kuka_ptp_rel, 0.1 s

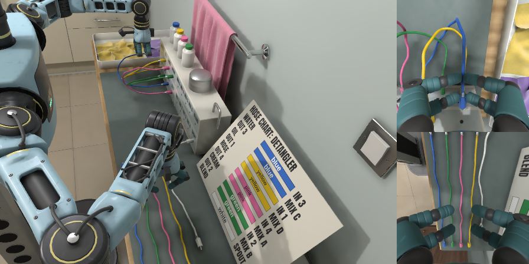R joints 76 76 -78 131 86 -91 55, 363 -261 907, 0 0 -100, 100 0 0, 24, tips 19 -20 109, 19 20 109, -19 20 109, -19 -20 109. L joints 57 73 -55 97 82 -95 -70, 458 408 901, -1 0 -100, 3 100 0, 1, tips 19 8 109, 19 -9 109, -19 -12 108, -19 13 109. Torso joints 657. Base. Camera 224 -723 1590, 31 65 -69, 93 -34 10

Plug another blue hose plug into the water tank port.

L: PTP_REL {A1 0.57, A2 -1.17, A3 -0.05, A4 -1.51, A5 -0.51, A6 -0.45, A7 -0.53}
L: GRIP(0.0)
